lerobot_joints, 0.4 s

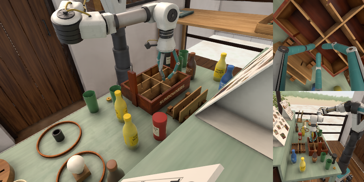R joints 47 61 -64 124 67 -90 -31, 455 -278 124, 0 0 -100, 2 100 0, 21, tips 0 -17 199, 14 9 199, -15 9 200. Torso joints 494. Base. Camera 697 -929 566, -44 67 -60, 87 48 -9
{"j1.pos": 47.2, "j2.pos": 61.0, "j3.pos": -64.3, "j4.pos": 123.9, "j5.pos": 66.6, "j6.pos": -90.4, "j7.pos": -30.6, "grip.pos": 12, "thumb_x.pos": 0.0, "thumb_y.pos": -16.8, "thumb_z.pos": 199.4, "index_x.pos": 14.3, "index_y.pos": 8.7, "index_z.pos": 199.3, "middle_x.pos": -14.8, "middle_y.pos": 8.6, "middle_z.pos": 199.8, "t1.pos": 493.6, "forward.pos": 0.0, "left.pos": 0.0, "turn_left.pos": 0.0}

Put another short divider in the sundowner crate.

{"j1.pos": 50.2, "j2.pos": 59.4, "j3.pos": -65.5, "j4.pos": 118.5, "j5.pos": 67.6, "j6.pos": -89.8, "j7.pos": -53.2, "grip.pos": 12, "thumb_x.pos": 0.0, "thumb_y.pos": -16.7, "thumb_z.pos": 199.7, "index_x.pos": 14.4, "index_y.pos": 8.7, "index_z.pos": 199.2, "middle_x.pos": -14.9, "middle_y.pos": 8.5, "middle_z.pos": 199.9, "t1.pos": 493.6, "forward.pos": 0.1, "left.pos": 0.0, "turn_left.pos": 0.0}
